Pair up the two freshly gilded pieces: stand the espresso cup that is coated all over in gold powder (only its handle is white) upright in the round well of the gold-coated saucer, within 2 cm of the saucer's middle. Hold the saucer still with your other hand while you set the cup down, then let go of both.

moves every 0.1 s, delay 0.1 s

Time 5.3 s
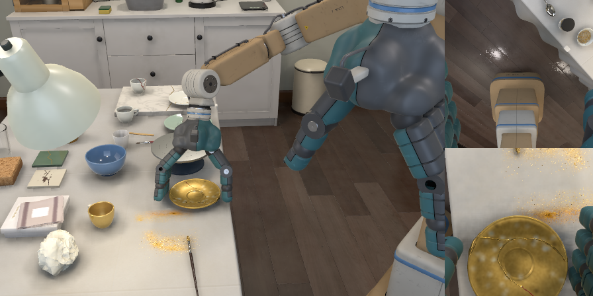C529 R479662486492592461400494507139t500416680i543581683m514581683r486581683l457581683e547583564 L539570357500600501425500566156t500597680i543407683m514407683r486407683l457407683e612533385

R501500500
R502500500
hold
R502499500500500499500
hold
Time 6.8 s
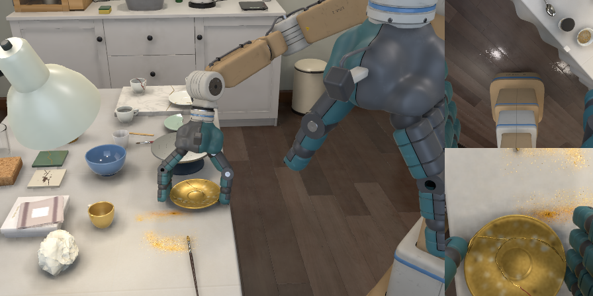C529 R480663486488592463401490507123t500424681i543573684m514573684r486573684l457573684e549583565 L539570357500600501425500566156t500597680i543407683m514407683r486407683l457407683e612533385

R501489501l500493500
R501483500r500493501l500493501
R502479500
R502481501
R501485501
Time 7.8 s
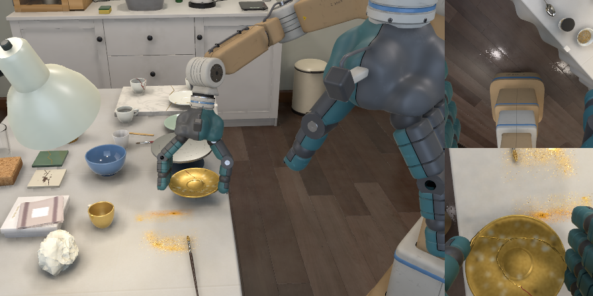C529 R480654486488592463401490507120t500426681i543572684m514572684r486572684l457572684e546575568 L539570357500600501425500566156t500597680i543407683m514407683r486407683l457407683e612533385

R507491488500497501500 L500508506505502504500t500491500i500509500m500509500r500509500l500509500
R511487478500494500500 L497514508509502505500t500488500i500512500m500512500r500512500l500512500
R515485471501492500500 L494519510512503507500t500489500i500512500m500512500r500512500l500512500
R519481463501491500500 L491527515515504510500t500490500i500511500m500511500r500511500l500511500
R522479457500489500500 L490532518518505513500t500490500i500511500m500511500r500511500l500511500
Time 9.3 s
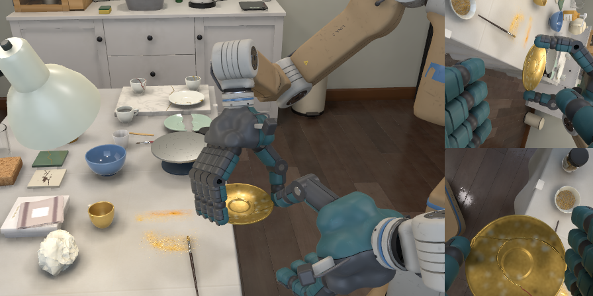C529 R509627425508592462411489455120t500426681i543572684m514572684r486572684l457572684e540602519 L528616388454549574471413539080t500558681i543452684m514452684r486452684l457452684e629581382

R513487477500494500500 L503516518508500509500t500488500i500512500m500512500r500512500l500512500
R509491485500496500500 L503511513505499506500t500488500i500513500m500513500r500513500l500513500
R505494493 L503504507503499503500t500488500i500506500m500506500r500506500l500506500
R503496498499500500500 L503500504501500501500t500488500i500506500m500506500r500506500l500506500
Lt500488500
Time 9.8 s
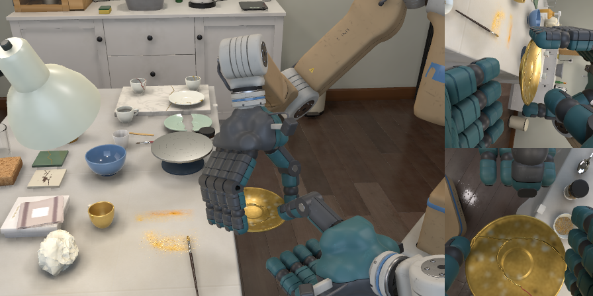C529 R514623415511592463415489448120t500426681i543572684m514572684r486572684l457572684e541603503 L528623395449533579482406528051t500544681i543467684m514467684r486467684l457467684e632590386

Lt500497499i500503499m500503499r500503499l500503499
L503497501t500490497i500506498m500506498r500506498l500506498
Lt500495500i500501500m500501500r500501500l500501500
R502498500 Lt500494499i500502500m500502500r500502500l500502500
Lt500489497i500503499m500503499r500503499l500503499
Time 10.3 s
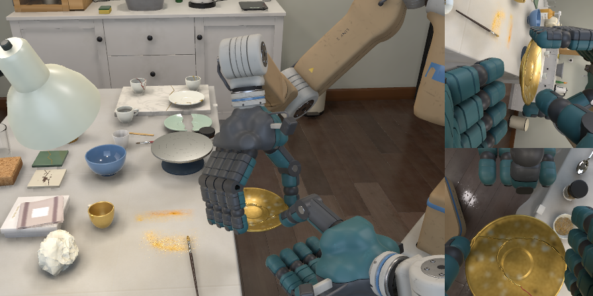C529 R514623415511592462415489449120t500426681i543572684m514572684r486572684l457572684e541603504 L528623394449534579482406529036t500534680i543472683m514472683r486472683l457472683e632589386

Lt500500501i500499500m500499500r500499500l500499500
Lt500501501
Li500497501m500497501r500497501l500497501
hold
L501498504t500496500i500504500m500504500r500504500l500504500
L499498508
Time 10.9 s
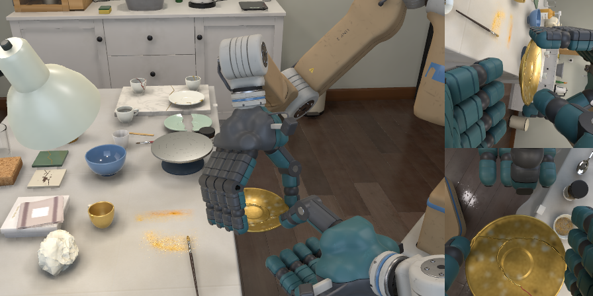C529 R514623415511592462415489449120t500426681i543572684m514572684r486572684l457572684e541603503 L528623395449534579482406529035t500532680i543471683m514471683r486471683l457471683e632589386

L496499514i500505500m500505500r500505500l500505500
L493502518t500496500i500504500m500504500r500504500l500504500
L492503519t500495499i500501500m500501500r500501500l500501500
L493502517500501500500t500499500i500501500m500501500r500501500l500501500
L496501513t500496500i500504500m500504500r500504500l500504500
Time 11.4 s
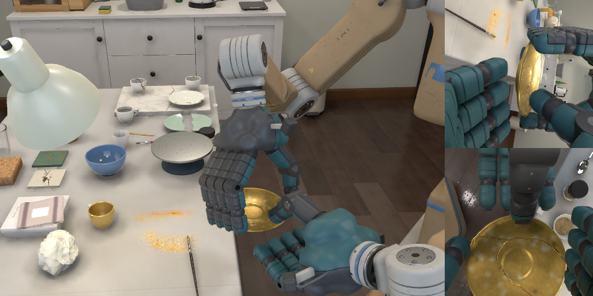C529 R514623415511592462415489449120t500426681i543572684m514572684r486572684l457572684e541603503 L522625403450534580482406529023t500526680i543477683m514477683r486477683l457477683e628588390

L498501511
L500500508i500504500m500504500r500504500l500504500
L502498505t500496500i500504500m500504500r500504500l500504500
L503497502i500504500m500504500r500504500l500504500
Lt500496500i500504500m500504500r500504500l500504500
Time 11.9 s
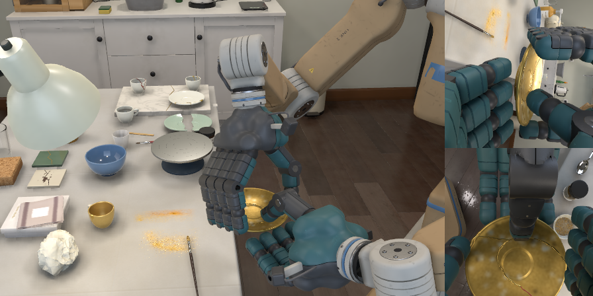C529 R514623415511592462415489449120t500426681i543572684m514572684r486572684l457572684e541604503 L520626406450534580482406529015t500523680i543482683m514482683r486482683l457482683e627587391

Li500504500m500504500r500504500l500504500
Lt500496500i500504500m500504500r500504500l500504500
Li500504500m500504500r500504500l500504500
Lt500496500i500504500m500504500r500504500l500504500
Li500504500m500504500r500504500l500504500
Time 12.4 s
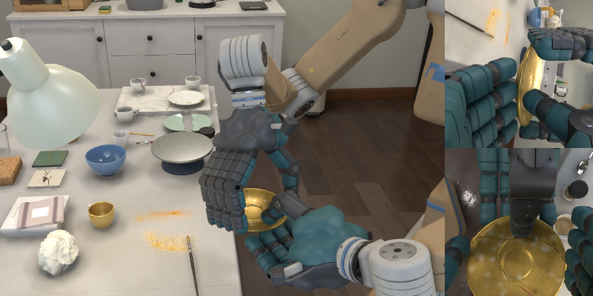C529 R514623415511592462415489449120t500426681i543572684m514572684r486572684l457572684e541603503 L520626406450534580482406529005t500518680i543488683m514488683r486488683l457488683e626586391

Lt500497500i500504500m500504500r500499500l500504500
Lt500499500i500501500m500501500r500501500l500501500
Lt500491496i500503498m500503498r500503498l500503498
R502499500t500508500i500496500m500496500r500495500l500495500 Lt500482492i500507497m500507497r500507497l500507497
Rt500503500i500499500m500499500r500498500l500498500 Lt500478489i500509496m500509496r500509496l500509496
Rt500499500i500501500m500501500r500501500l500501500
Ri500502500m500502500r500502500l500502500 Li500509496m500510496r500510496l500509496
Rt500499500
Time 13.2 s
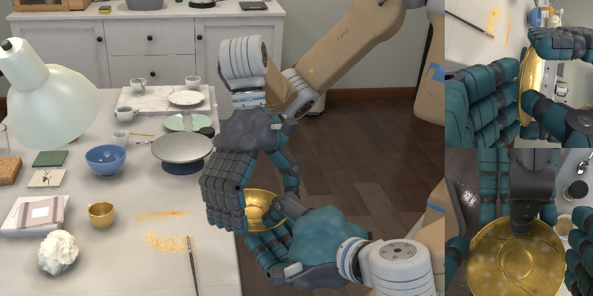C529 R514623415511592462415489449124t500424681i543573684m514573684r486573684l457573684e541604503 L520626406450534580482406529000t500514679i543490683m514490683r486490683l457490683e626586391

hold
R501496500t500499500i500502500m500502500r500502500l500502500
R501490500t500493500i500506500m500506500r500506500l500507500
R500483501t500491500i500506500m500506500r500506500l500509500
R496473503500502500500i500505500m500505500r500505500l500506500
R489467507500506500500t500502500i500497500m500497500r500497500l500498500
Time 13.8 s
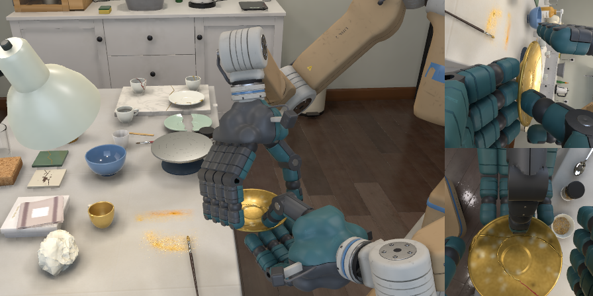C529 R513617416510592462414489450138t500417681i543580684m514580684r486580684l457580684e538600503 L520626406450534579482406529000t500514679i543490683m514490683r486490683l457491683e626586391

R473471515499514500500t500511500i500490500m500490500r500490500l500490500
R458479523497521499500t500511500i500489500m500489500r500489500l500489500
R452485527496526499500t500510500i500489500m500489500r500489500l500489500
R453490528496528501500t500510500i500489500m500489500r500489500l500489500
R456497525497528502500t500510500i500489500m500489500r500489500l500489500
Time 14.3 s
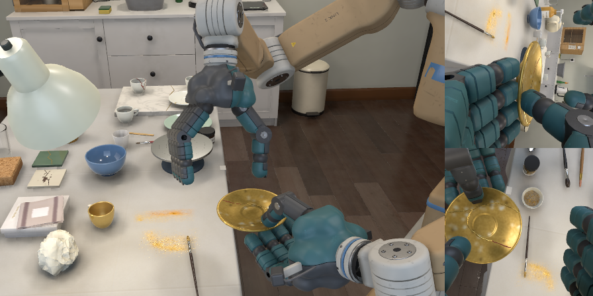C529 R494607426498590457402489482116t500427681i543569684m514569684r486569684l457569684e528588516 L520626406450534579482406529000t500514679i543490683m514490683r486490683l457491683e626586391

R458503524497528503500t500510500i500489500m500489500r500489500l500489500
R460509523496528504500t500510500i500489500m500489500r500489500l500489500
R461514523496528506500t500510500i500490500m500490500r500490500l500490500
R462519523496528507500t500510500i500496500m500496500r500496500l500496500
R464522523496528507500t500502500i500500499m500500499r500500499l500500499
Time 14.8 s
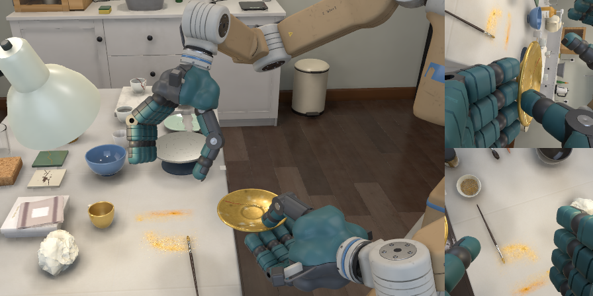C529 R470611438470587460407484533088t500439681i543553684m514553684r486553684l457553684e528583531 L520626406450534579482406529000t500514679i543490683m514490683r486490683l457491683e626586391

R465525523496528508500t500502500i500498500m500498500r500498500l500498500
R466526523495528509500
R468527524495527509500t500504499m500497500r500497500l500497500
R469528525495527510500
R471529525495527510500
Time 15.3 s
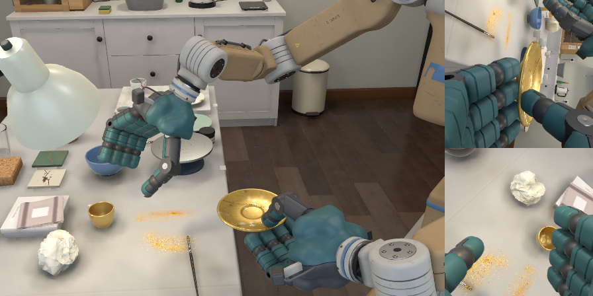C529 R450625451443578475438479576082t500443681i543551684m514551684r486551684l457551684e535592534 L520626406450534579482406529000t500514679i543490683m514490683r486490683l457491683e626586391

R474529524495526510500t500503500i500498500m500498500r500498500l500498500
R478527520496523510500t500508500i500496500m500496500r500496500l500496500
R483523516497520509500t500501500i500500499m500500499r500500499l500500499
R489516511497515507500i500501500m500501500r500501500l500501500
R494511507498510505500
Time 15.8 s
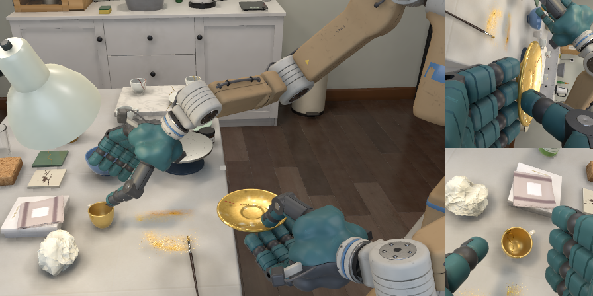C529 R436640463425567497478480595075t500448680i543549683m514549683r486549683l457549683e543603526 L520626406450534579482406529000t500514679i543490683m514490683r486490683l457491683e627587391

R498505503 L504496503500500500500
hold
L504497502
hold
hold
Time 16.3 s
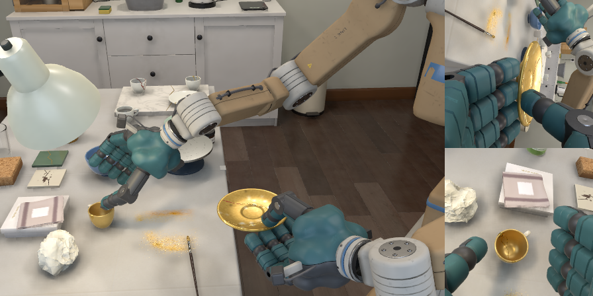C529 R435642464423564501484481597078t500447680i543550684m514550684r486550684l457550684e544605523 L520626406450535579482406529000t500514679i543490683m514490683r486490683l457491683e627587392

R498502500t500502500i500498500m500498500r500498500l500498500
R494508499500500501500t500503500i500499500m500499500r500499500l500499500
R490516498t500502500i500498500m500498500r500498500l500498500
R489522497t500504500
R491522498t500501500
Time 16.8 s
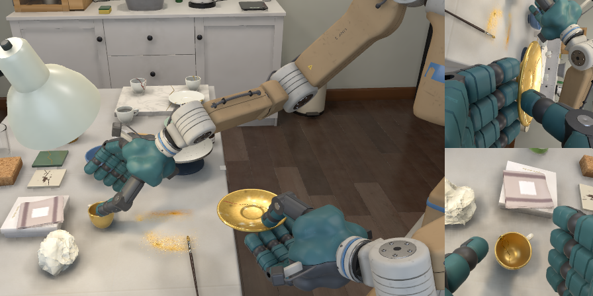C529 R430650463423564501484480597075t500449680i543549684m514549684r486549684l457549684e544606518 L520626406450535579482406529000t500514679i543490683m514490683r486490683l457491683e626587391

R495518499t500503500i500497500m500497500r500497500l500497500
R499514500t500507500i500492500m500492500r500492500l500492500
R500509500t500512500i500488500m500488500r500488500l500488500
R501503500t500512500i500488500m500488500r500488500l500488500
Rt500502500i500499500m500499500r500499500l500499500
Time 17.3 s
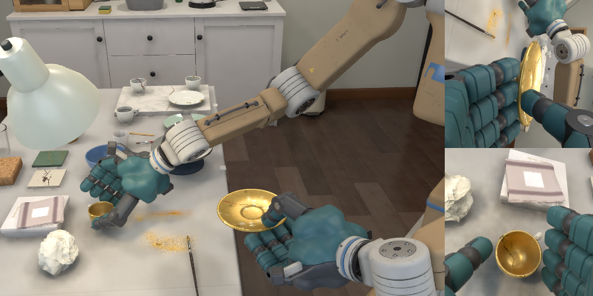C529 R428657463423564501484480597059t500455680i543540684m514540684r486540684l457540684e544606515 L520626406450535579482406529000t500514679i543490683m514490683r486490683l457491683e627587391

Rt500505499i500499499m500499499r500499499l500499499
Rt500510498i500498499m500498499r500498499l500498499
Rt500513497i500495499m500495499r500495499l500495499
Rr500495499
Rt500512497i500493499m500493499r500493499l500493499
hold
R501492500r500493499
